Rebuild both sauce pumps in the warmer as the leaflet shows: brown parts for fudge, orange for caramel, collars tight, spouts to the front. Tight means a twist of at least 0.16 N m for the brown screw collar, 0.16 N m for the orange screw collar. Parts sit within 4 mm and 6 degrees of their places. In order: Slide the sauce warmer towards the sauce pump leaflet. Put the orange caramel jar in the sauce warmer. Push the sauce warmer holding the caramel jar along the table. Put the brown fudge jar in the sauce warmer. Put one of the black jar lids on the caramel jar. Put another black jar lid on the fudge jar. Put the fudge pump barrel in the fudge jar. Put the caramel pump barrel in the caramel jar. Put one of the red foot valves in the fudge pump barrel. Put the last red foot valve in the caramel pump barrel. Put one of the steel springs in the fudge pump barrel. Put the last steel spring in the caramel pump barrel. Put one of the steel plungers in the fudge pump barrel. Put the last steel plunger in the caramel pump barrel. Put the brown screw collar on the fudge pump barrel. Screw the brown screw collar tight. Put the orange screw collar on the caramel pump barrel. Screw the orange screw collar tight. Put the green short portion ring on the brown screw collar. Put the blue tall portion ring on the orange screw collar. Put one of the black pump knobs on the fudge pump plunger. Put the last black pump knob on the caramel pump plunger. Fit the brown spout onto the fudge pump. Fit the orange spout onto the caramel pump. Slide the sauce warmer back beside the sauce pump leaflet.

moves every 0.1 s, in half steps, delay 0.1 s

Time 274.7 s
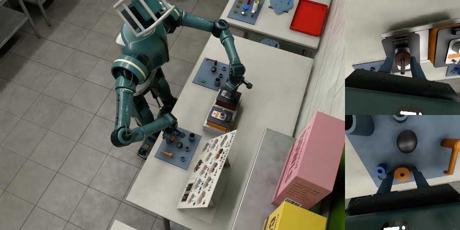C558 R484914463499600500461500408052e430827422 L572880517500600499427500432042e554823590

hold
L500500500500500500497
hold
L500500500500500500497
L500500500500500500497
L500500500500500500497
L500500500500500500497
L500500500500500500497
L500500500500500500497
L500500500500500500497
L500500500500500500497
L500500500500500500497
L500500500500500500497
L500500500500500500497
L500500500500500500497
L500500500500500500497
L500500500500500500497
L500500500500500500497
L500500500500500500497
L500500500500500500497
L500500500500500500497
L500500500500500500497
L500500500500500500497
L500500500500500500497
L500500500500518500497
L500500500500550500497
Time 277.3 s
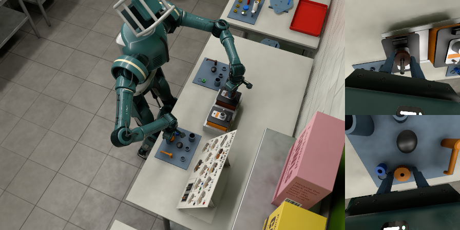C558 R484914463499600500461500408052e430827422 L572880517500600499426500433039e554822590

L500500500500572500497
L500500500500578500497
L500500500500578500497
L500502500500578500497
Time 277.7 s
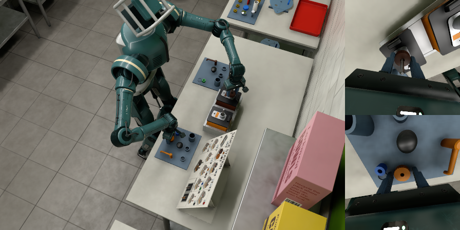C558 R484914463499600500461500408052e429827422 L572880517500600499402500480039e554821590

L502502501500578500497
L502502501500578500497
L502500501500578500497
L500500500500580500500
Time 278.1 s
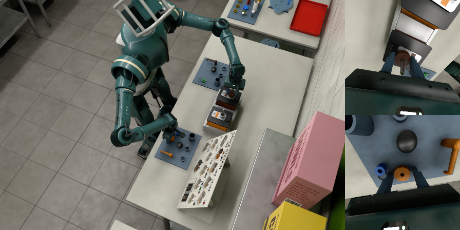C558 R484914463499600500461500408052e429827422 L572880517499600499408500538039e555820590

L500500500500578500500
L500500500500578500500
L500500500500578500497
L500500500500580500500
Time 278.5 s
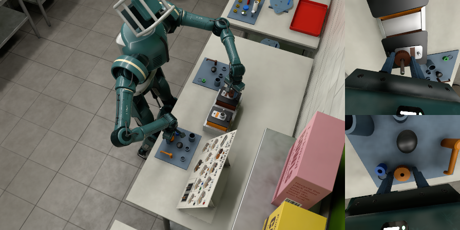C558 R484914463499600500461500408052e430827422 L572880517499600500445500584039e555819590

L500500500500578500497
L500500500500578500500
L500500500500578500500
L500500500500578500500
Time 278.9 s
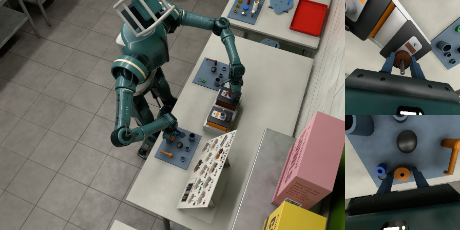C558 R484914463499600500461500408052e430827422 L572880517499600500502500600039e555818590

L500500500500580500500
L500502500500578500500
L501502498500578500497
L501502498500562500500
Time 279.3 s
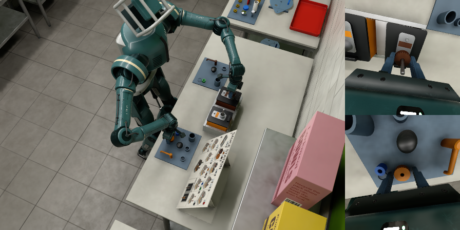C558 R484914463499600500461500408052e430827422 L572880517500600501558500582039e555818590

L501500498500530500500
hold
hold
hold
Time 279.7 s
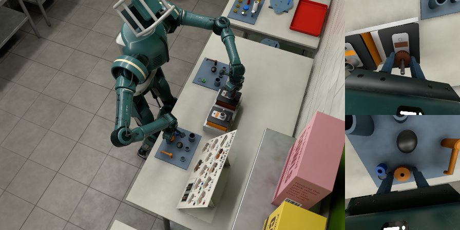C558 R484914463499600500461500408052e429827422 L572880517500600501573500568039e555817590

hold
L500500500500500500521
hold
hold
hold
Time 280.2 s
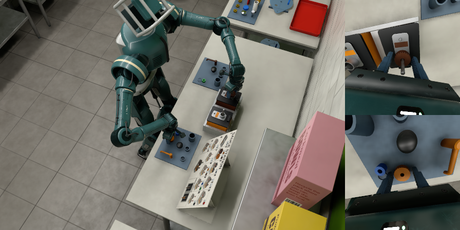C558 R484914463499600500461500408052e429827422 L572880517500600501573500568060e555817590

hold
hold
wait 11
L500500500500486500500
L500500500500462500500
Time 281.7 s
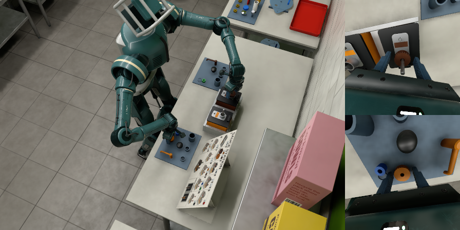C558 R484914463499600500461500408052e429827422 L572880517500600501570500571060e555818590

L500500500500446500500
L500500500500440500500
L500500500500438500500
L500500500500438500500
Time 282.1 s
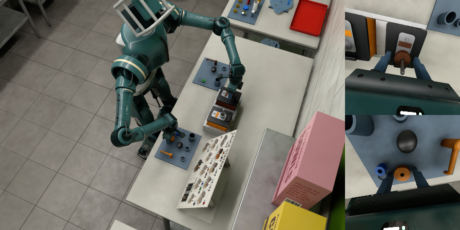C558 R484914463499600500461500408052e430827422 L572880517499600501539500592060e555818590

L500500500500440500500
L500500500500440500500
L500502500500440500500
L498502499500440500500
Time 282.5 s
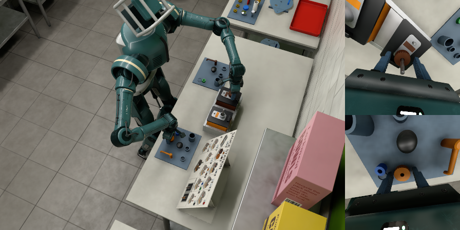C558 R484914463499600500461500408052e430827422 L572880517499600500487500599060e555819590

L498500499500440500500
L500498500500440500500
L500500500500440500500
L500500500500440500500
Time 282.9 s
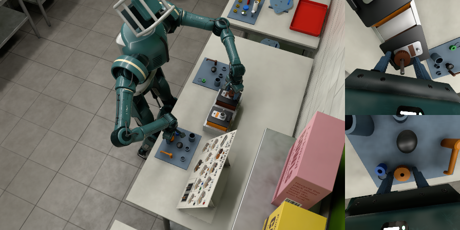C558 R484914463499600500461500408052e429827422 L572880517499600500444500583060e555819590

L500500500500438500500
L500500500500440500500
L500500500500440500500
L500500500498438499500
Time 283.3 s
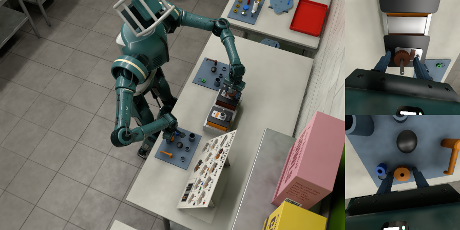C558 R484914463499600500461500408052e429827422 L572880517499600500413499549060e555820590

L500500500498440499500
L499500502500440500500
L499500502502440501500
L500500500500440500500
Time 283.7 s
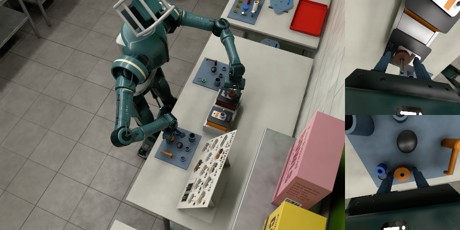C558 R484914463499600500461500408052e429827422 L572880518500600499400500505060e555821591

L501500498500440500500
L502500501500438500500
L500500500500440500500
L500500500500440500500
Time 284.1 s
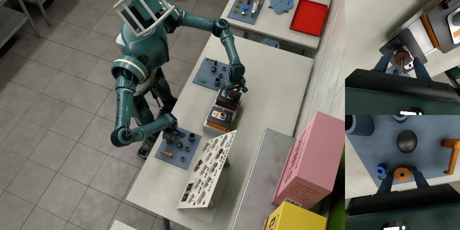C558 R484914463499600500461500408052e430827422 L572880517500600499409500459060e554822591

L500500500500440500500
L500500500500454500500
L500500500500478500500
hold
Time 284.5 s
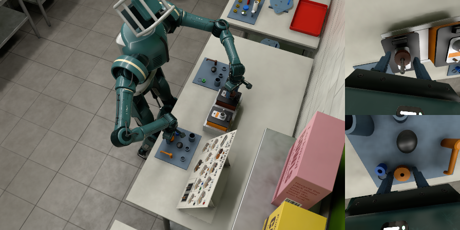C558 R484914463499600500461500408052e430827422 L572880517500600499427500432060e554823591

hold
hold
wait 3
L501500498500500500497
L500500500500500500497
